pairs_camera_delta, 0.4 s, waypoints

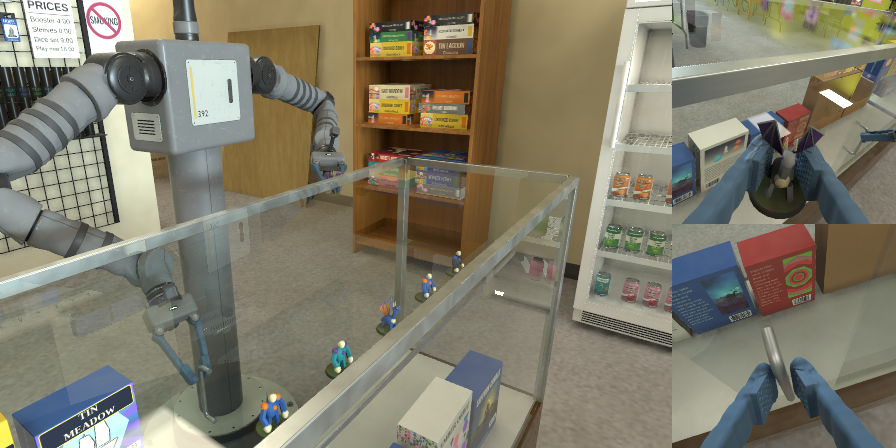R -275 300 915, 49 83 -26, -72 23 -65, 13. L -10 -108 1273, 11 58 -81, -99 0 -13, 18. Camera 1230, -1 -95 -32

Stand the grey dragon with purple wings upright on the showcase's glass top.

R: position x=+0 y=+0 z=+0 grip=-1 | L: position x=+18 y=-84 z=-57 rotation rx=-7.3 ry=+6.5 rz=+1.4 grip=-18
